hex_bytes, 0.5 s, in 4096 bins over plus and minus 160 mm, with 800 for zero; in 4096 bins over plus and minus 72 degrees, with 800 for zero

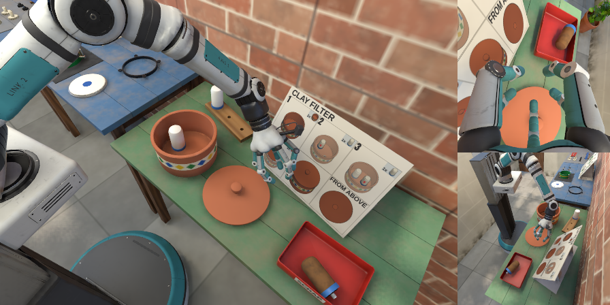R 151 643 438, 39 78 -48, -92 27 -30, 64, tips 0 -38 146, 36 -12 146, 23 32 146, -25 34 147, -41 -13 147. Base. Camera 805, 0 78 62, 100 0 0

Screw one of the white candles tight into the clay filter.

37E8903FC78170A8669BC8007FD8087FD8088047FA7F28048097F680581B8027FA800800800
